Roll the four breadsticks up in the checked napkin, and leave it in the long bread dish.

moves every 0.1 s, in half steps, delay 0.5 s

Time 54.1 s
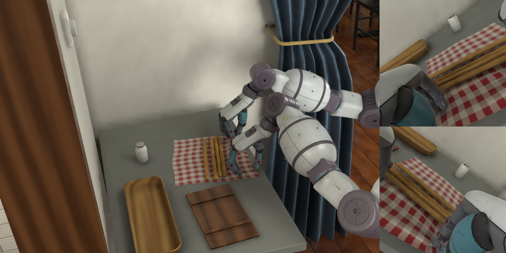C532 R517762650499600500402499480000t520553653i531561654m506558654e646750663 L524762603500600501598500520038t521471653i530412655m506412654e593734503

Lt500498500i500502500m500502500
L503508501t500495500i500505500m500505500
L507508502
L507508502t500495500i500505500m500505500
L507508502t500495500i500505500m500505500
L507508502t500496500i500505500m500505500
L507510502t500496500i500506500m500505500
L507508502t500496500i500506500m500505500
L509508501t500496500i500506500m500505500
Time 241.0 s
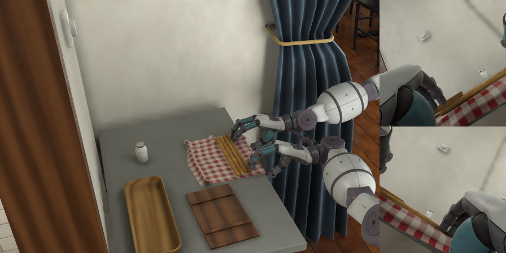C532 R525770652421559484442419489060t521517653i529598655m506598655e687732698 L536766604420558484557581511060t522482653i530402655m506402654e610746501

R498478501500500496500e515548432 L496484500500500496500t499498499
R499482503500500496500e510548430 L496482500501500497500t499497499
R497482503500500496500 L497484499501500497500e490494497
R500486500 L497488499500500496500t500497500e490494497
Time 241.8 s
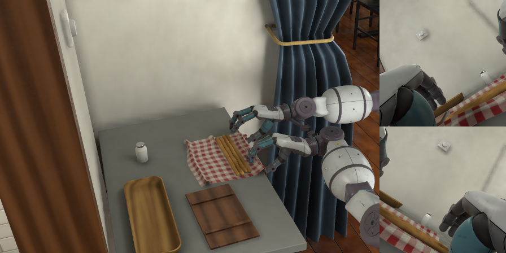C532 R524760652424563484438422488060t521517653i529598655m506598655e693746680 L535760604423562485561578512061t521483653i530402655m506402654e609745501

hold
Lt501497501
R500498500501500497500t500504501i500496500m500496500 Lt500499501i500504500m500504500
R500496500502500495500t500505501i500494500m500495500 L498496501501500497500i500505500m500505500
R499494498t500505500m500495500 L497494499i500505500m500505500
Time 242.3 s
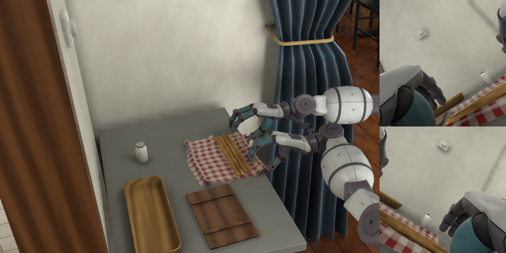C532 R524758652424564484438423488060t521517653i529598655m506598655e693749674 L535758604424564485563577512060t521483653i530402655m506402654e607745500

R497492499t500500499i500493500m500495500 L497494499501500497500t501500500i500505500m500505500
R500494500i500493500m500495500 L498498501i500505500m500505500
R502500499t500498500i500493500m500495500 Li500505500m500505500
R502504499i500493499m500495500 L503504501i500506500m500505500
R503504501i500493500m500495500 Li500506500m500505500
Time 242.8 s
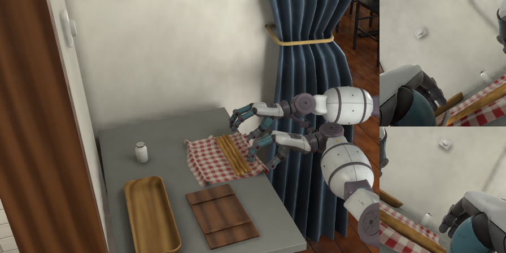C532 R524758652426565485436424487053t521520654i529594655m506595655e693751671 L535757604425565485564576513057t521483654i530405655m506406654e607745500

R503504501i500494500m500495500 L502504499i500506500m500505500
R503504501i500495500m500495500 L502504499i500506500m500505500
R503504501i501493500m500495500 L503504501i500506500m500505500
Ri501494500m500495500 L503504501i500506500m500505500
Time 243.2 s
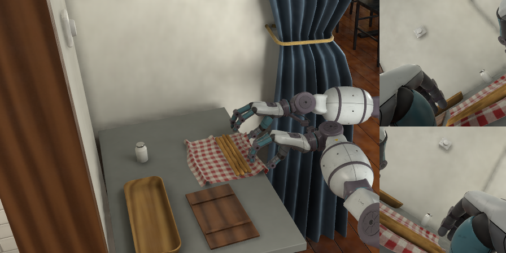C532 R524757652426566485436424487047t521520653i529586655m506589655e693752670 L535757604426565485564576513052t521484654i530411655m506411654e607745500

R502502499i500494500m500495500 Li500506500m500505500
R504502499i500493500m500495500 L502502499i500506500m500505500
R504502499i500494500m500495500 L504502499i500506500m500505500
R503504501i500493500m500495500 L504504500i500506500m500505500
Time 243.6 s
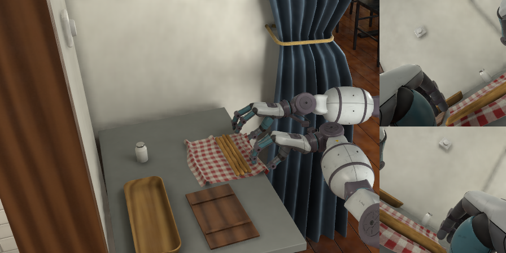C532 R525758652426566485436424487041t521519653i529578655m506583655e693751670 L535758604426565485564576513044t522483654i530419655m506418654e608745500

R503504501i500493500m500495500 Li500506500m500505500
Ri500493499m500495500e501506487 L503502501i500506500m500505500
R502502499m500495500e501506487 L503504501i500507500m500505500
R502504499i500497499m500494500e504500499 L504504500i500507499m500505500
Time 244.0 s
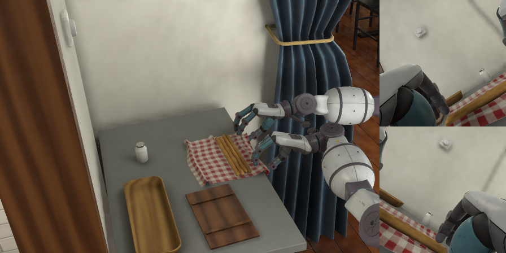C532 R525759652426565485436424487033t521520653i530571655m506577655e694751671 L536759604426565485564576513037t522483654i530426655m506424655e608745500

R503504501m500494500e503498503 Li500506499m500505500
Rm500494500e503498501 Lm500505500
Rm500494500e501500502 L501502502m500506500
R500500500t501515499i499496499m500498499e501500502 Lt500488499i500502499m500501499
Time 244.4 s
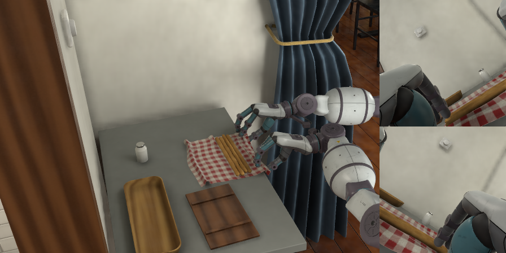C532 R526759652426565485436424487026t521520653i530562655m506570655e695751670 L536759604426565485564576513031t522483654i530433655m506430655e609746500

Rt500509500i500500501m500498499e500500500 Lt501478497i500508497m500503498
Rt500511500m500499500e500500500 Lt500489500i500499501m500502500
Rt499507500e500500500 Lt499493500i500497501
Rt500509500i500502501e500500500 Lt499496501
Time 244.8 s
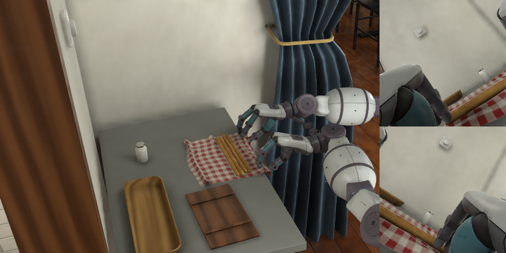C532 R526760653426565485436424487022t521520653i530560654m506563655e695751670 L537760604426565485564576513024t522483654i530440654m506436655e609746501

Rt500508500e500500500 Lt499493500
R500502500t500508500 L500502500t500492500
Rt500507500 Lt500491500
Rt500507500 Lt500492500
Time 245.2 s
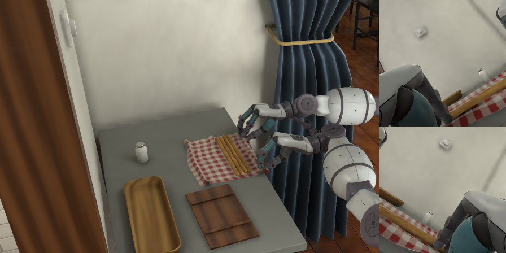C532 R526760652426566485436424487008t522531653i530558653m506561655e695751671 L537760604426565485564576513006t522467653i530443653m506439654e609746501

Rt500508498i500496499m500498499 Lt500494500
Rt500508498 Lt501490498i500502500m500502499
Rt500508498 Lt501490497
Lt501490497
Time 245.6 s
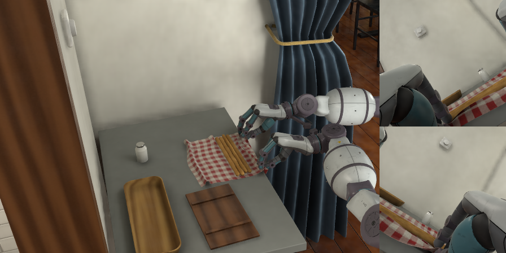C532 R526760653426565485436424487000t522540653i530560654m506560655e695751671 L537760604426565485564576513001t521463654i529443653m506440655e609746501

hold
hold
hold
hold
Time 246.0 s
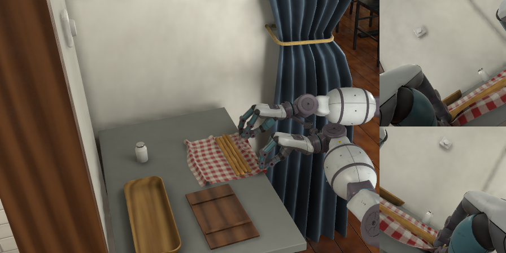C532 R527760653426566485436425487000t521542654i530559654m506559654e695751671 L538760604426566485564575513000t521460654i530441654m506441654e609746501

hold
hold
hold
hold
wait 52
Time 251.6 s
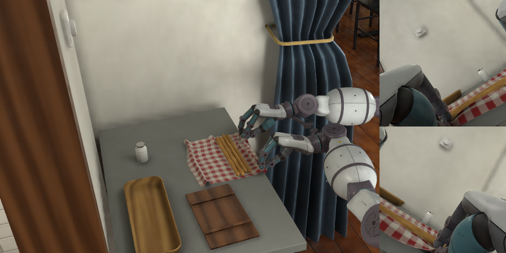C532 R527760653426566485436425487000t521542654i530559654m506559654e695751670 L538760604426566485564575513000t521460654i530441653m506441654e609746501

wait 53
R496496500 L495496498
R496492500 L495492498
R496488500 L493488498
R495486498 L492488497t501490498
R495488498t501509497i500497499 L495490498i500504498
R496490500t501510497m500499499 L495490498t501489497i500505498m500501499
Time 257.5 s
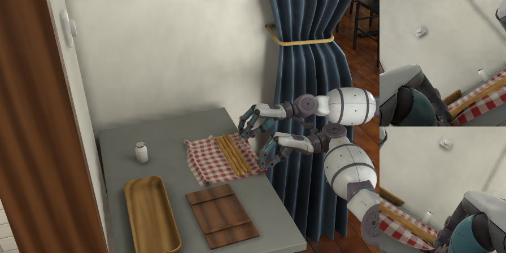C532 R527760653426566485436425487000t521542654i530559654m506559654e695751670 L538760604426566485564575513000t521460654i530441653m506441654e609746501

R494492500i499496498 L493490498t501489497i499506498m500502499
R493494498t502510497i499495498 L493492498t501488497i499507498
R496498500t502511497i499494498 L496496500t501487496i499508497
Rt502512497i499493497m501498499 Li500509497m501502499
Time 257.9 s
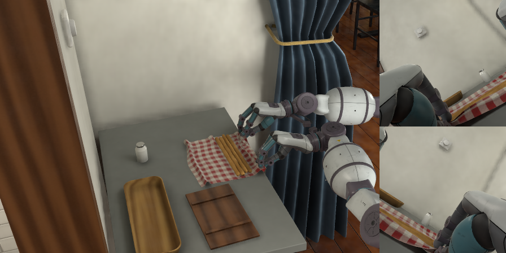C532 R526758652426566485436425487000t521542654i530559654m506558654e695752669 L537758604426566485564576513000t521458654i530440654m506441654e609746501

Rt502512496i499492497 Lt502485495m501503498
Rt502514496i500492497m501497499 Lt502483495i499509497
Ri500492497
Rt503516495i500491496m500497498 Lt501482494i499511495m500503498
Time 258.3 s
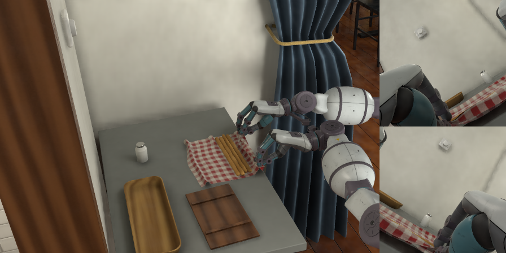C532 R525756652426565485436424487000t520544653i530560654m506559654e693753667 L535756604426565485564576513000t521457654i530439654m505441654e608745500

Rm500496498 Lt502481494
Rt503517495i499490496 L498498501t502480493i499512495m500504498
Rt503518494i498489495 Lt502480493
Ri498488495 Lt502479493i498514494
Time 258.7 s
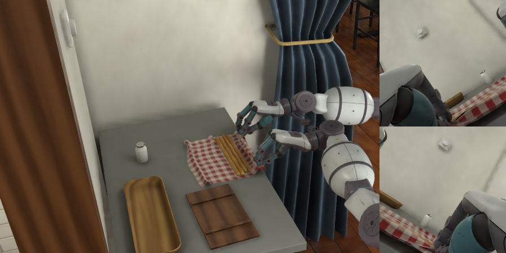C532 R525756652426565485436424487000t520544653i530559654m506559654e693753668 L535756604426565485564576513000t521458654i530440654m506442653e608745500

Rt503519493i498488495m500495497 Lm501504498
Rt503520493i499487494 Lt503477492i500515494
Rt503521492i499486494 Lm501505497
Rt504522492m501494497 Lt504475491i502516493
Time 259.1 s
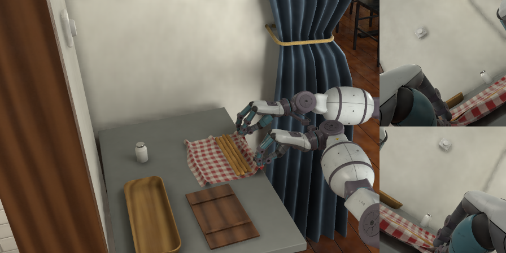C532 R524756652426565485436424487000t521545653i531560654m506559654e693753668 L535756604426565485564576513000t521457653i530439654m506442653e608745500

Rt503523492i498485494 Li503517493
Rt503523491 Lt504474490m500506497
Rt504524491i496487494 Lt503473490i499518492
Rt504524490m501493496 Lt503472489
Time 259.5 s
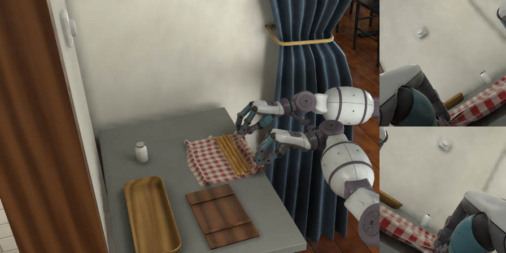C532 R524756652426565485436424487000t520545653i530560654m505558654e693753668 L535756604426565485564576513000t520457653i526439654m506442653e608745500

Rt504525490 Lt502471488i498518491m501505497
Rt505526490i495488494 Lt502470488
Rm501492496 Lt502470488i496519491
Rt505527489i496486493 Lt503470488m501505497
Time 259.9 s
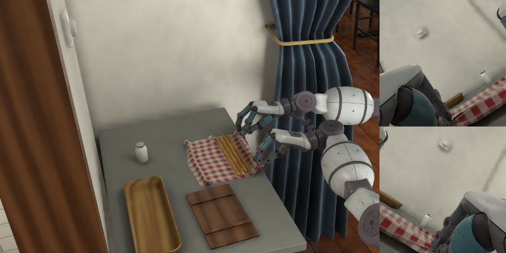C532 R524756652426565485436424487000t520546653i534554652m506559654e693753668 L535756604426565485564576513000t522457654i530440654m506443653e608745500

Rm500491495 Li499521490
hold
Ri499483492
hold
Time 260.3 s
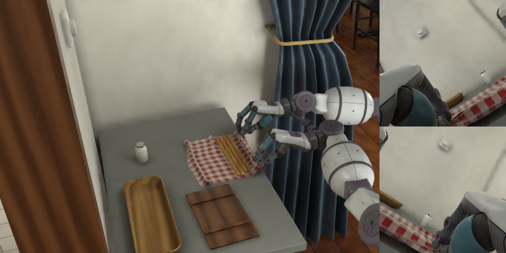C532 R524756652426565485436424487000t519547652i532556652m506559654e693753668 L535756604426565485564576513000t522456653i530439654m506444652e608745500

hold
hold
hold
hold
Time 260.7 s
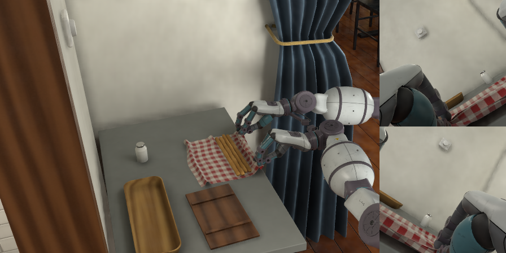C532 R524756652426565485436424487000t517547652i529558653m504560654e693753668 L535756604426565485564576513000t521456653i529439654m506444652e608745500

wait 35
R497496497500500494500 L497498499500500496500
R492492497501500487500 L495494498502500489500
R486486497505500479500 L488488496503500480500e492494501
R481480496507500474500 L483486496505500473500e488492502
R478478498508502469500 L480484497507500467500e489494506
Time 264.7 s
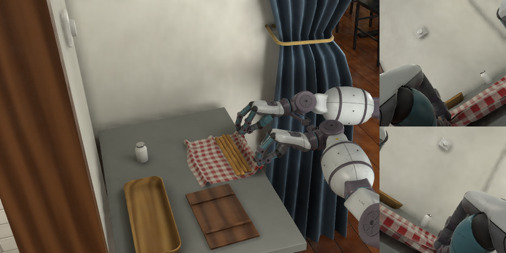C532 R524756652426565485436424487000t517547652i529557653m504560654e693753667 L535756604426565485564576513000t521456653i529439654m506444652e608745500

R475482497506502466500 L480486499506500466500e491496510
R473480495505500464500 L480482497506500466500e488492513
R473482495508500465500 L477482496506500466500e488490513
R471484496508500465500 L476486494508500465500e486490514
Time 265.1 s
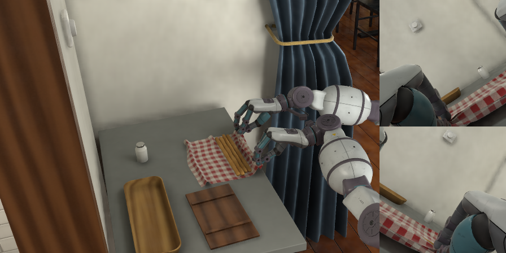C532 R523754651434574486428432485000t517547652i529557653m504560654e688756660 L533754603433573486572568514000t521456653i529439654m506444652e607745500

R470486494508500465500 L476488492509500467500
R468486495508500465500e404472517 L474488493507500467500
R468488495506500466500 L474490495506500466500
R468490495506500466500 L474492493507500467500
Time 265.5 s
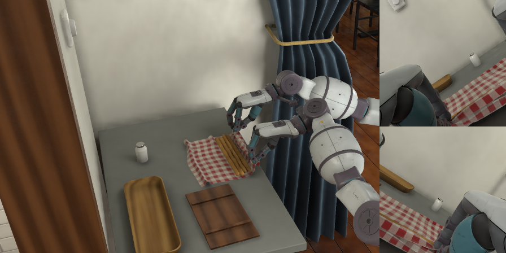C532 R518751651454588490413453483000t517547652i529558653m504560654e672758657 L530752603454588490587547517000t521456653i529439654m506444652e605743502

R468490495508500469500 L476492492506500470500
R474492495504500477500 L481492494504500477500
R482496498503500484500 L488494496503500486500
R491498499 L495498498502500493500
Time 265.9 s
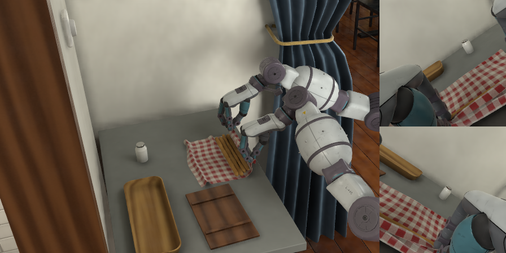C532 R513749650478598496404478481000t517547652i529558653m504560654e652752661 L525750602478597496596522519000t521456653i529439654m506444652e602741506

L500498500
hold
hold
hold
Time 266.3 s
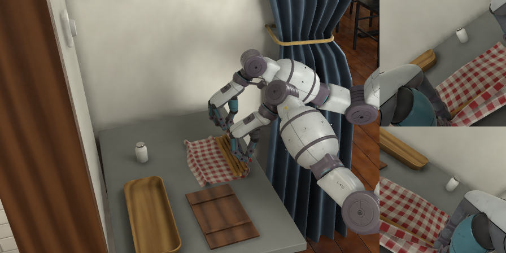C532 R507748649498600499402498481000t517547652i529558653m504560654e635745663 L521749601498600500598502519000t522456653i529438654m506444652e598738511

hold
hold
hold
hold
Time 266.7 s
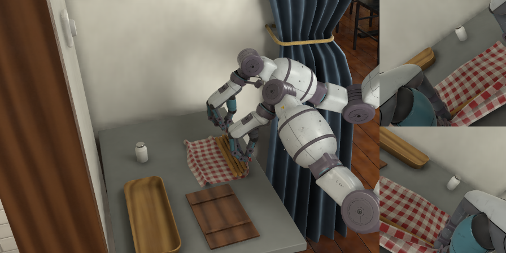C532 R507747649500600500402500481000t517547652i529558653m504560654e632744663 L521748601500600500598500519000t522456653i529438654m506444652e598738512

hold
hold
hold
hold
hold
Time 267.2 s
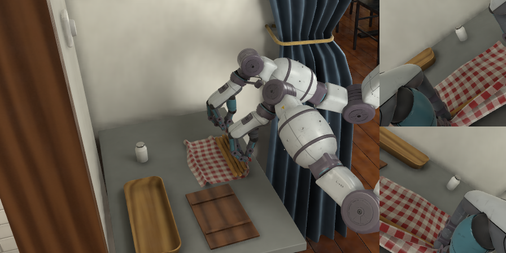C532 R507747649500600500402500481000t517547652i529558653m504560654e632744663 L521749601500600500598500519000t522456653i529438654m506444652e598738511

hold
hold
hold
hold
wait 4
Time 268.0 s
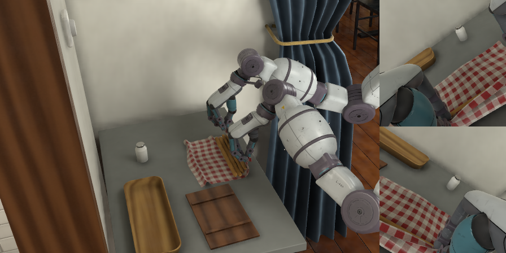C532 R507747649500600500402500481000t517547652i529558653m504560654e632744663 L521749601500600500598500519000t522456653i529438654m506444652e598738511

hold
hold
hold
hold
hold
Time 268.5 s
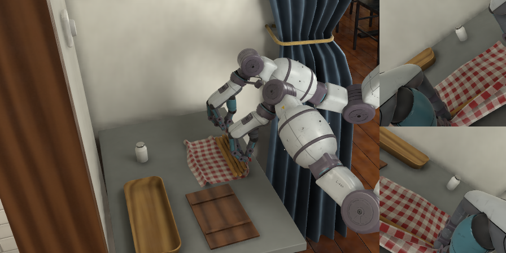C532 R507747649500600500402500481000t517547652i529558653m504560654e632744663 L521749601500600500598500519000t522456653i529438654m506444652e598738511

hold
hold
hold
hold
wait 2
